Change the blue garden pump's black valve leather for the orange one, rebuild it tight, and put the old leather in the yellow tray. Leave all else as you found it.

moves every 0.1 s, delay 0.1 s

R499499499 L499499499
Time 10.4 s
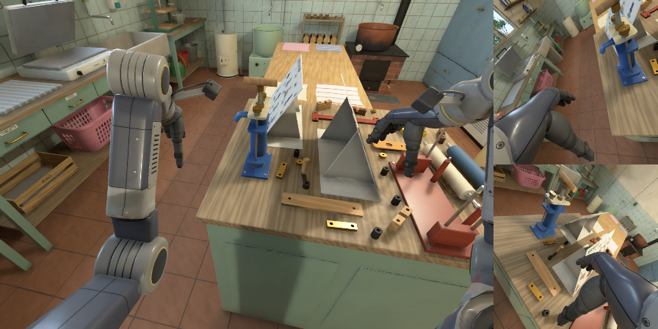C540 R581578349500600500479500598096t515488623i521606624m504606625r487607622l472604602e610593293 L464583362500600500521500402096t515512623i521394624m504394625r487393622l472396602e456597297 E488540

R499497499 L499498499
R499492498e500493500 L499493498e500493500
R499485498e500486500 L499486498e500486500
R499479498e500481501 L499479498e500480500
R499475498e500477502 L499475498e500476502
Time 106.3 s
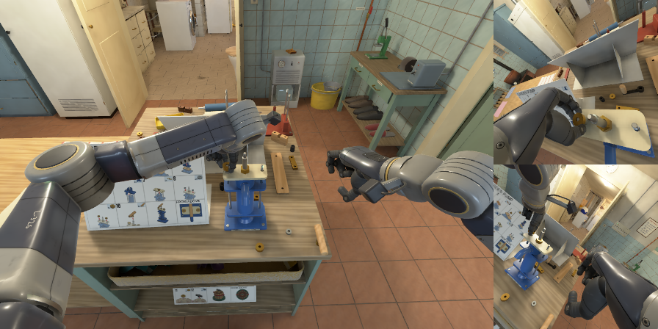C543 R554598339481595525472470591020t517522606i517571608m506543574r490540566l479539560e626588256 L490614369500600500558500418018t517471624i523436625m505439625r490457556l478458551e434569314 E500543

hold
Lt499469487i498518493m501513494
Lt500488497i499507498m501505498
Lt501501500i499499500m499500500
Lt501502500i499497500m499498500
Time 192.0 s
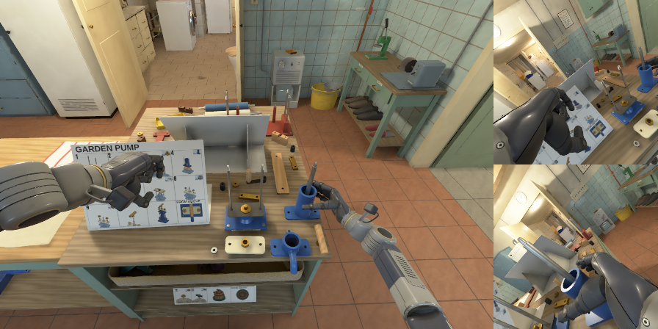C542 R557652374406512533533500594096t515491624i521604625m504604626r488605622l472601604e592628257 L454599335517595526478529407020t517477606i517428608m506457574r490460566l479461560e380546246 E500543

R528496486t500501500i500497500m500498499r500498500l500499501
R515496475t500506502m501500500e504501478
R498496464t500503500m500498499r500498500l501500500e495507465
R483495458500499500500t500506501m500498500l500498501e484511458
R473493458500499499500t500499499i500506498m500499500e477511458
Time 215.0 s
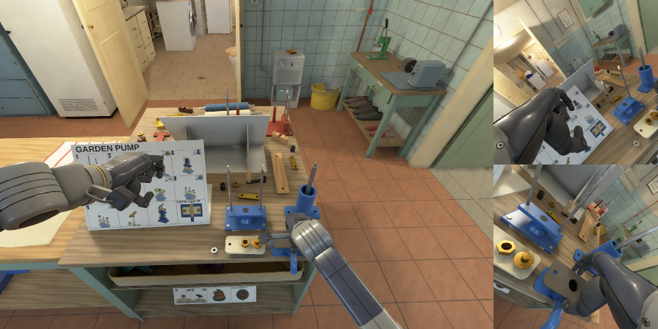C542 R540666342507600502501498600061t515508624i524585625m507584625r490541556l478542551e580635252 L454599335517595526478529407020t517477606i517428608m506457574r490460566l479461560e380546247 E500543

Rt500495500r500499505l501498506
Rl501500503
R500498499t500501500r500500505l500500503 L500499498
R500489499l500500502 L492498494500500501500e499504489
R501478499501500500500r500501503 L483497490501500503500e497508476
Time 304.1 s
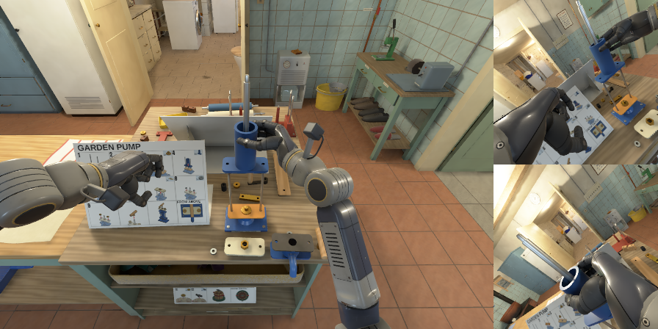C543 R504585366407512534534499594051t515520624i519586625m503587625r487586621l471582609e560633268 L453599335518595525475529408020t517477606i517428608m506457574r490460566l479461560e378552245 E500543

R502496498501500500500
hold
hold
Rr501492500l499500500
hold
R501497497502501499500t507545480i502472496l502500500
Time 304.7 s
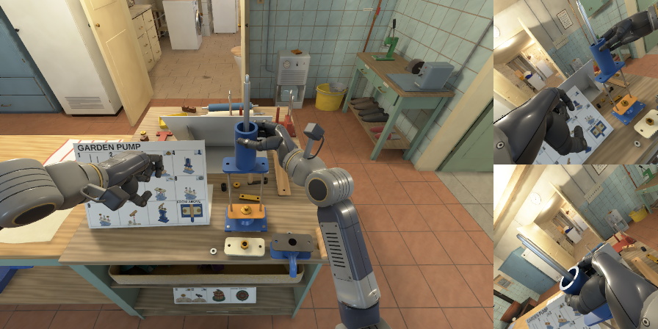C543 R504585366407512533534499594051t515520624i519586625m503587625r487586621l471582609e560633268 L453599335518595525475529408020t517477606i517428608m506457574r490460566l479461560e378552245 E500543

R501498497
R500498497
Rr500493499l500499500
R500497497
R501498496
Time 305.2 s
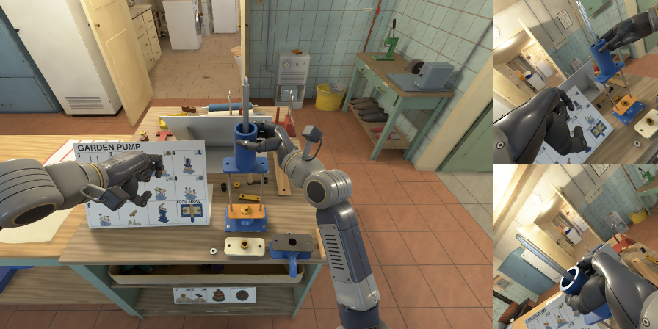C543 R503586366407513534534498594051t514520624i521586625m503587625r487587622l472582609e560634268 L453599335518595525475529408020t517477606i517428608m506457574r490460566l479461560e378552245 E500543

R501498495
R502497496
R503498497
R504498498
hold
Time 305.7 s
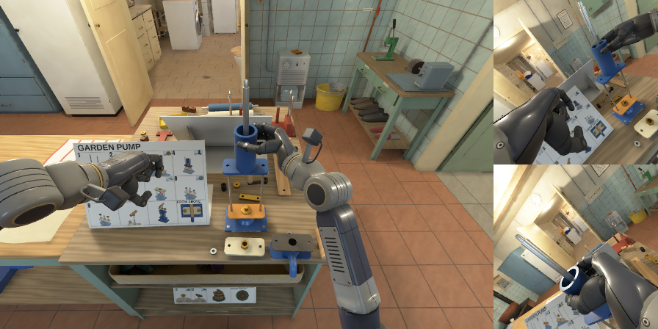C543 R504587365407513534534498594051t514520624i521586625m503587625r487587621l472582609e560634266 L453599336518595525475529408020t517477606i517428608m506457574r490460566l479461560e378552245 E500543

R503497499
R502497500
R501497500
R500497499
hold
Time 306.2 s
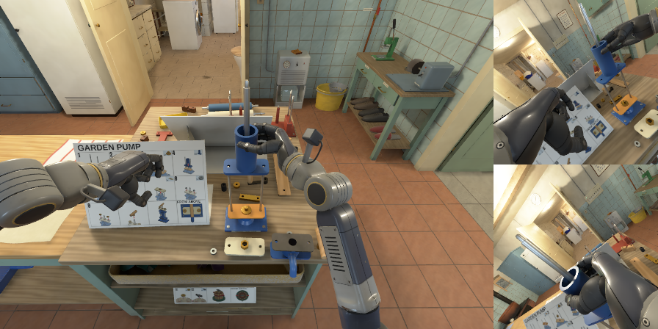C543 R504587366407513534534498594051t514520624i521586625m503587625r487587621l472582609e560634266 L453599336518595525475529408020t517477606i517428608m506457574r490460566l479461560e378552245 E500543

R501497497
R501498497
Rt509545480r501492500
hold
hold
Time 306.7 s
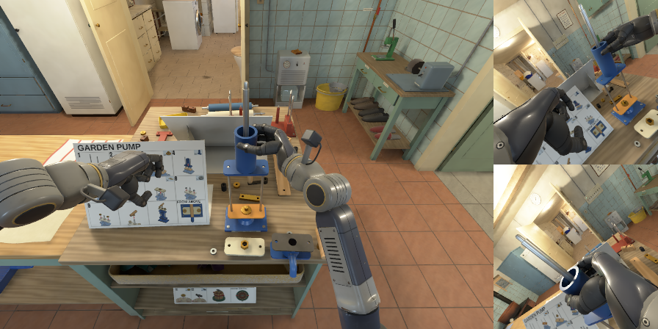C543 R504588366407513534534498594051t515520624i521586625m503587625r487587621l472582609e560634266 L453599336518595525475529408020t517477606i517428608m506457574r490460566l479461560e378552245 E500543

R501500497500500500500
R500504497500501500500
R500504497500501500500
hold
R501497498
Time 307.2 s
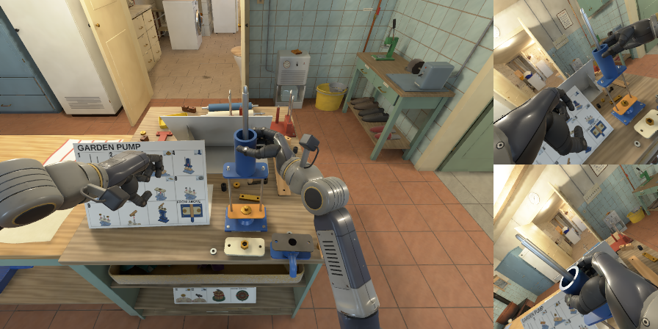C543 R503591366407514535535498594051t515520624i521586625m503587625r487586622l472582609e560635264 L453599335518595525475529408020t517477606i517428608m506457574r490460566l479461560e378552245 E500543

R501497498
R501498497
R501498496
R501498496
R502499497
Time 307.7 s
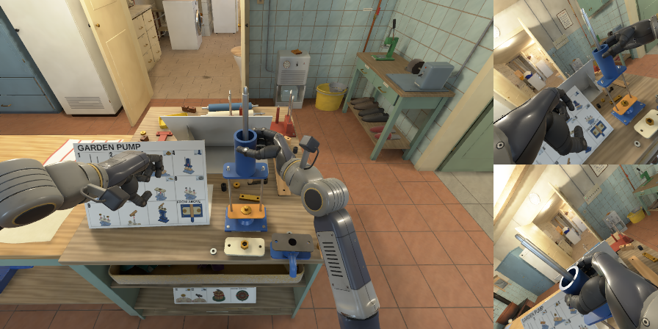C543 R503591365407513535535498594051t515520624i521586625m504587625r488587622l472582609e560635264 L453599336518595525475529408020t517477606i517428608m506457574r490460566l479461560e378552245 E500543

R503499498
R503500500
hold
R503500500
R502500500
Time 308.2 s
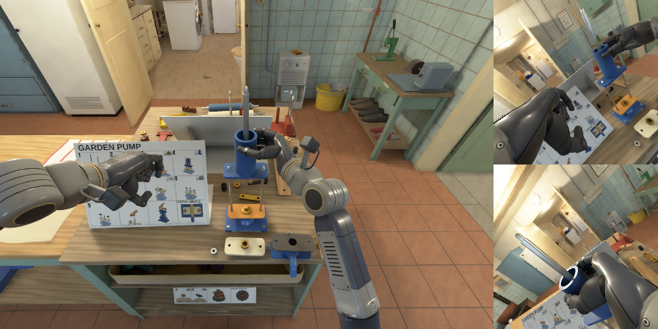C543 R504591366407513535535497594051t516520624i522586625m504587626r488586622l472582609e560635264 L453599336518595525475529408020t517477606i517428608m506457574r490460566l479461560e379552245 E500543

R501500500
R501500498
R502500497
hold
hold
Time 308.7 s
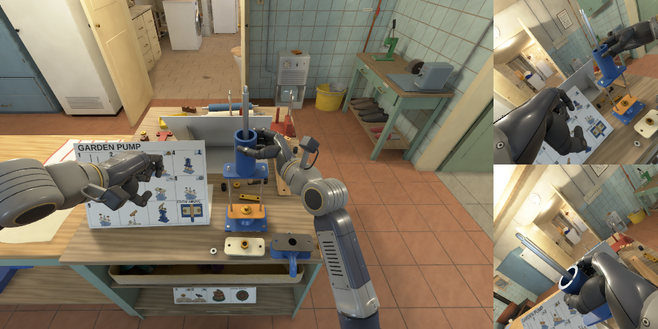C543 R504591366407513535535497594051t517521624i522586625m504587626r488586622l472582609e560635264 L453599336518595525475529408020t517477606i517428608m506457574r490460566l479461560e379552245 E500543

hold
R502497498t505545481m500485497r500493500
R502494498499501501500
hold
hold
hold
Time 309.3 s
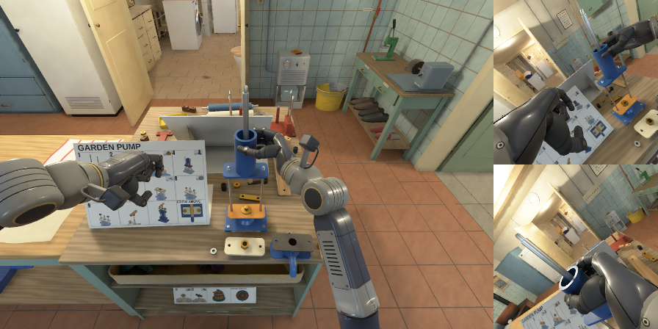C543 R504591366407513535536499593051t516520624i522586625m504587625r488586622l472582609e560635264 L453599336518595525475529408020t517477606i517428608m506457574r490460566l479461560e379552245 E500543

R501496497
R501497496
hold
R501498496
R501498496
hold
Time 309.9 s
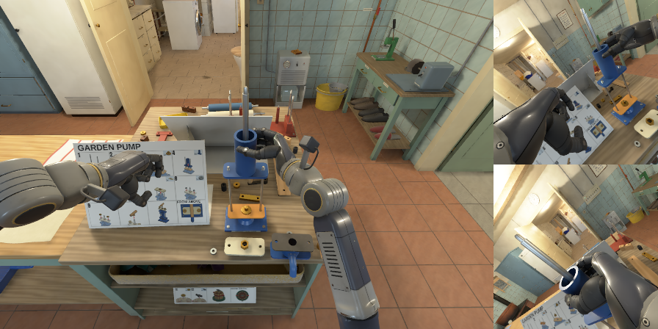C543 R504591365407513536536498593051t515521624i522586625m504587625r488587622l472582609e560635264 L453599336518595525475529408020t517477606i517428608m506457574r490460566l479461560e378552245 E500543

R502499497
R503499498
hold
R503495498
R503496498
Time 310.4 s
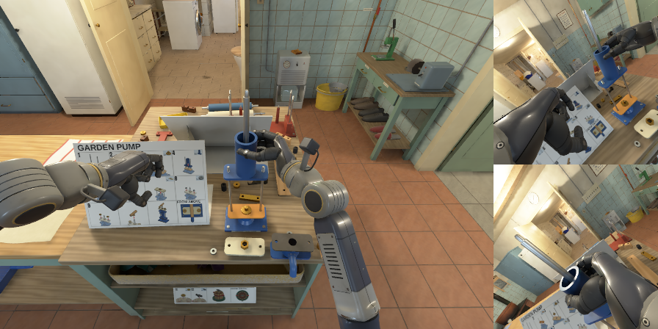C543 R504592365407513535536499593051t514521624i521586625m504587625r488587622l472582609e560635263 L453599336518595525475529408020t517477606i517428608m506457574r490460566l479461560e378552245 E500543

R503497499
R502497500
R501497500
hold
R500497498
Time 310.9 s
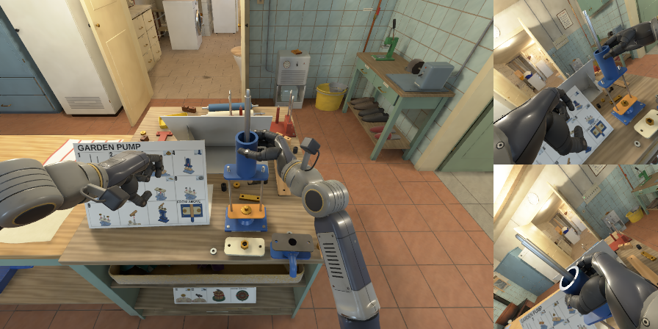C543 R504593366407513535536499593051t515521624i521586625m504587625r488587622l472582609e560635263 L453599336518595525475529408020t517477606i517428608m506457574r490460566l479461560e378552245 E500543

hold
R500497497
R501497497
hold
hold
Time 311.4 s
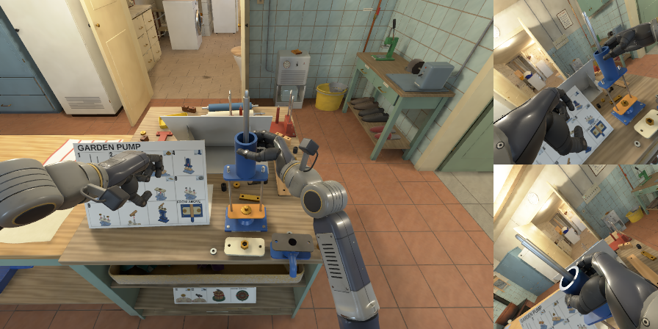C543 R504593366407513536536499593051t515520624i521586625m504587625r488587622l472582609e560636263 L453599336518595525475529408020t517477606i517428608m506457574r490460566l479461560e378552245 E500543

R502508499
R501520499
R501528498500500500500
R501526498
R502527498
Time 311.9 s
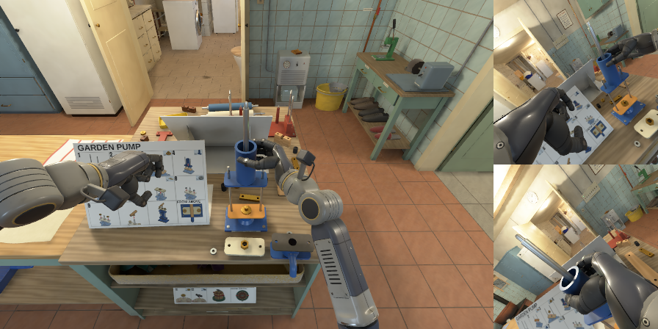C543 R504601366407513535536499593051t515520624i521586625m504587625r488587622l472582609e560637258 L453599336518595525475529408020t517477606i517428608m506457574r490460566l479461560e378552245 E500543

R502527499t509545480i499472496r500493499
R502527498500500500500
R502527497
R503527497
R504528498500501500500
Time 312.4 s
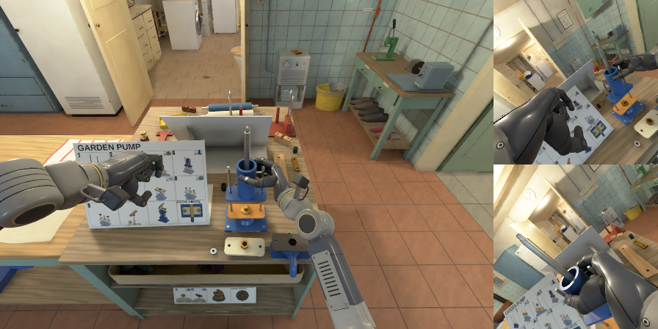C543 R504618366407514535535499594051t515521624i520586625m503587625r487587622l472582609e560638251 L453599336518595525475529408020t517477606i517428608m506457574r490460566l479461560e378552245 E500543

R503528499
R501527499
R501522498
R502517497
R502512497
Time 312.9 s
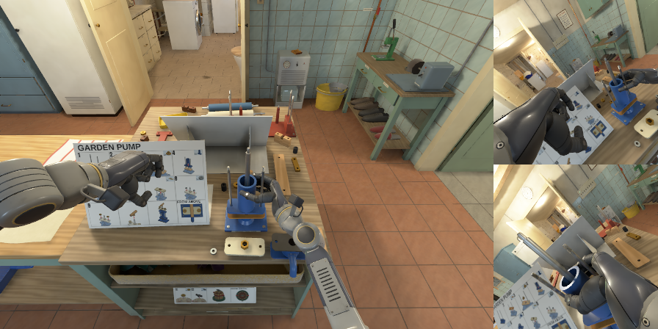C543 R504635366408514536536499593051t515521624i520586625m503587625r487586621l472582609e560638247 L453599336518595525475529408020t517477606i517428608m506457574r490460566l479461560e378552245 E500543

R501510497
R501505498
hold
hold
hold
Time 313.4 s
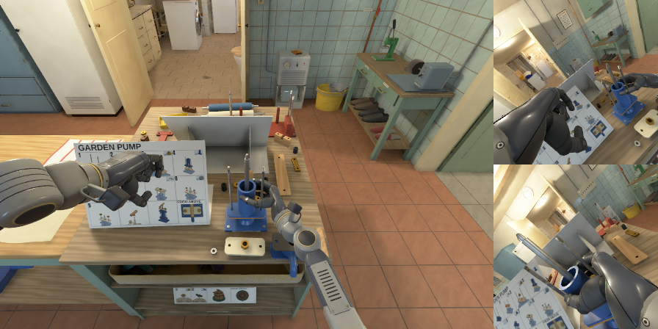C543 R504639366408514536536498593051t516521624i520586625m504587625r487586621l472582609e561638248 L453599336518595525475529408020t517477606i517428608m506457574r490460566l479461560e379552245 E500543

R502497499500500500500
Rt506545481r500493500l501501500
hold
hold
R501497498501500500500l500498500
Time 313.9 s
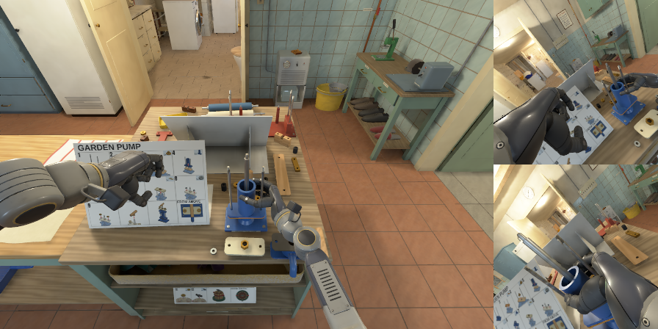C543 R504639366408514536536498593051t516520624i520586625m504587625r487586621l473583609e561638248 L453599336518595525475529408020t517477606i517428608m506457574r490460566l479461560e379552245 E500543

hold
hold
Rr501493500l499501500
R501499499t504533489i501480498m501489498r501495500
Rt501510498i500494500m500497500r500499500l500501500
